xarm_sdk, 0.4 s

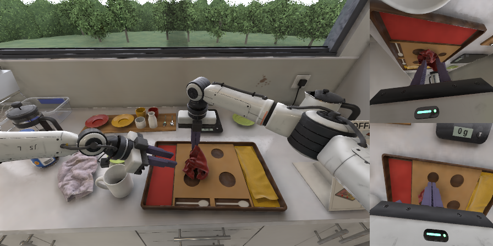R 562 -68 76, 0 0 -100, -8 -100 0, 2. L 483 29 97, 23 -73 -65, 96 30 0, 32. Base. Head -3 39. Camera 156 -5 532, 78 -4 -63, -5 -100 0
right.set_servo_cartesian([561.8, -67.6, 76.1, -179.8, -0.3, -4.3])
right.set_gripper_position(10)
left.set_servo_cartesian([483.0, 28.5, 96.8, 179.7, 49.8, 107.0])
left.set_gripper_position(210)
base.move(0.0, 0.0, 0.0)
head.move(-3.0, 39.0)

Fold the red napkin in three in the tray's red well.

right.set_servo_cartesian([554.5, -76.7, 141.3, -179.8, -2.3, -2.9])
right.set_gripper_position(1)
left.set_servo_cartesian([482.9, 28.7, 97.0, 179.7, 49.8, 106.9])
base.move(0.1, -0.1, 0.0)
